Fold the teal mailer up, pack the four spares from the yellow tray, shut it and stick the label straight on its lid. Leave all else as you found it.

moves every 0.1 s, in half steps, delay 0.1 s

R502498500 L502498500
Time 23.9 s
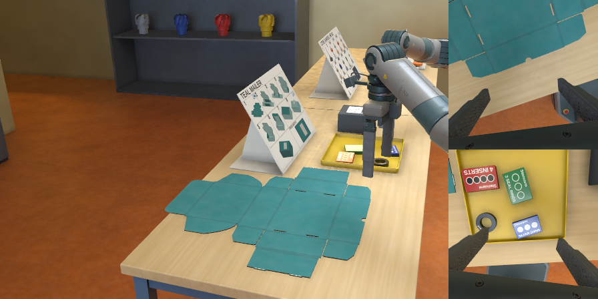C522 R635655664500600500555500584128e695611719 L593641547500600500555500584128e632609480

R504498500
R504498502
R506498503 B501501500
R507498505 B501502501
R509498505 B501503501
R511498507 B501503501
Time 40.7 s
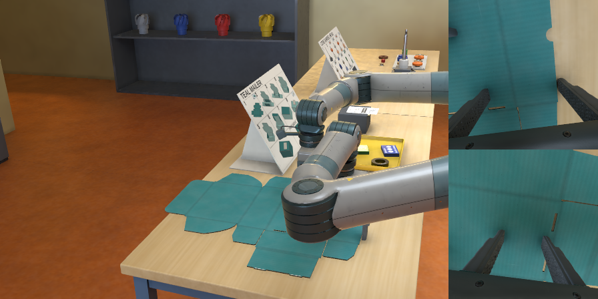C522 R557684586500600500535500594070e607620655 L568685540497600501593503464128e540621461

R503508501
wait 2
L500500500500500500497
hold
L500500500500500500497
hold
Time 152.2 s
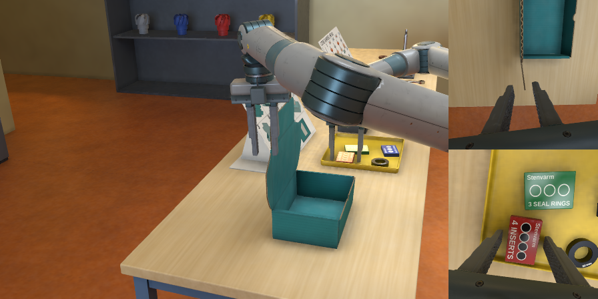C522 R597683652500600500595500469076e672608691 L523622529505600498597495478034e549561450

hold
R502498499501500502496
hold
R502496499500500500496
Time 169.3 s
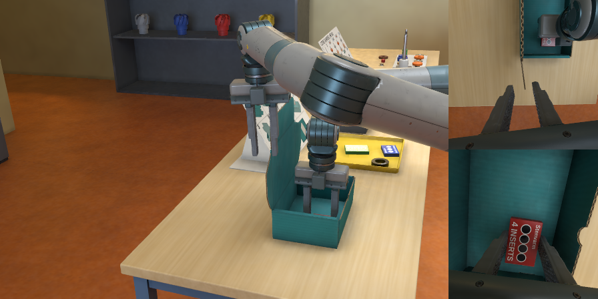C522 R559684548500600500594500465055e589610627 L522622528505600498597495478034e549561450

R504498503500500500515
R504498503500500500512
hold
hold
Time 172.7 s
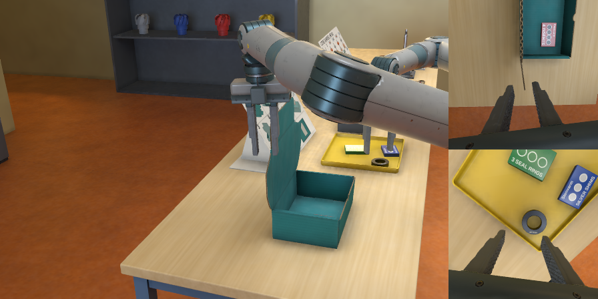C522 R621672638499600499598501519068e686604692 L523621529505600498597495478034e549560450

R523564531
R514556517
R507542505e503506501
R504528500
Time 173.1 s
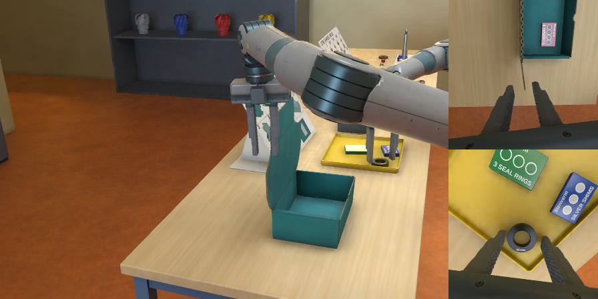C522 R624682642500600500598500520068e692607692 L523622529505600498597495478034e549561450

R502512499
R501502497 L501496497
R501500497
hold
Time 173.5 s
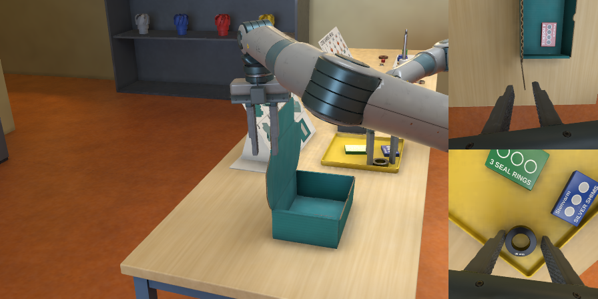C522 R624684642500600500598500520068e691607692 L523621529505600498597495478034e549561450

R501500497500500500492
hold
hold
R502500499500500500492
hold
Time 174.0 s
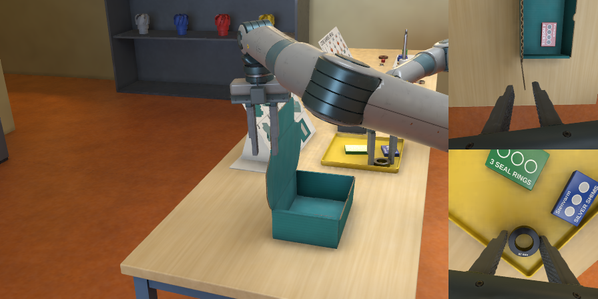C522 R624684642500600500598500520055e691607692 L523621529505600498597495478034e549562450

R502500499500500500492
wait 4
R502496499
R501490497
R501474497
R502458495
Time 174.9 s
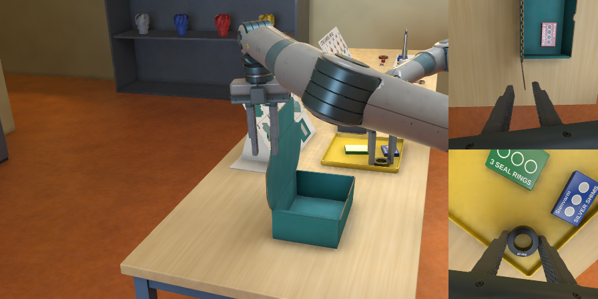C522 R624683642500600500598500520056e691606692 L522622529505600498597495478034e549562450

R500442491500498500500
R497432486500494500500
R487422475500488500500
R478418464502482499500
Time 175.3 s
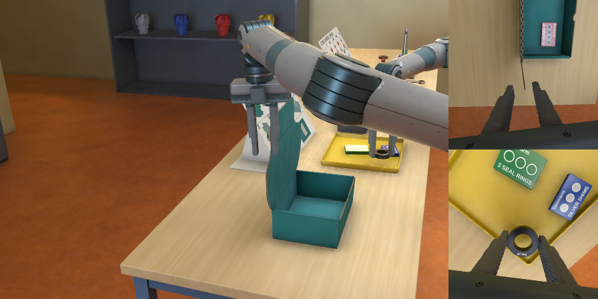C522 R623672640500600500597500523055e690603692 L523621529505600498597495478034e549561450

R467420447502476499500
R458430434500472500500e396468493
R447446424500468500500 Le497502504
R442462418500466500500e372472478
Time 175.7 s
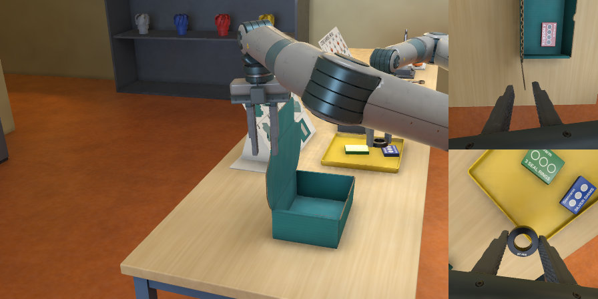C522 R617661632500600501594500535055e679600692 L522621529505600498597495478034e549561450

R438478415500464500500
R435480413500464500500
R434484408498462501500
R434488404498462501500
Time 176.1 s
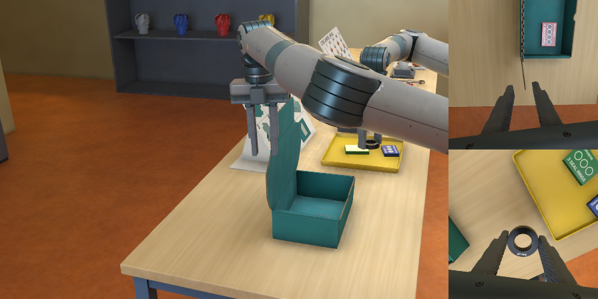C522 R605657615500600501582499557055e650595686 L522621528505600498597495478034e549562450

R436492403498462501500e375490440
R436494403500464500500
R437496404500466500500
R436496407498466501500
